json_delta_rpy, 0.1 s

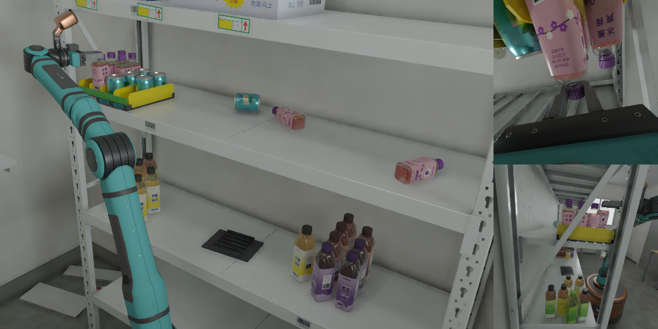R 589 559 679, 90 -43 -1, 43 90 2, 30. Base. Camera -874 -625 1043, 85 33 -40, 38 -92 5

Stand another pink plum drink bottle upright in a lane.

{"arm": {"position": {"x": 11.1, "y": -2.3, "z": -3.2}, "rotation": {"roll": 0.5, "pitch": 1.1, "yaw": 0.0}, "grip": 0.01}}
